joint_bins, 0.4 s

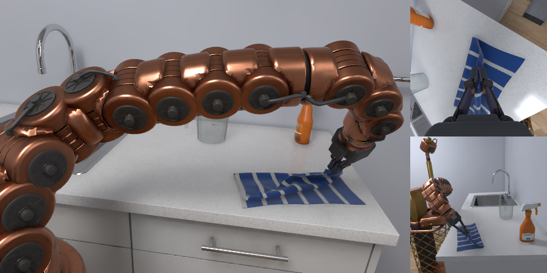R joints 27 19 28 3 8 30 -23, 426 -601 982, 57 1 -82, -69 -54 -48, 3. Torso joints 553. Camera -276 -361 1313, 92 12 -37, 14 -99 4

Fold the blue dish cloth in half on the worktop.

150 138 121 121 164 138 117 15 128
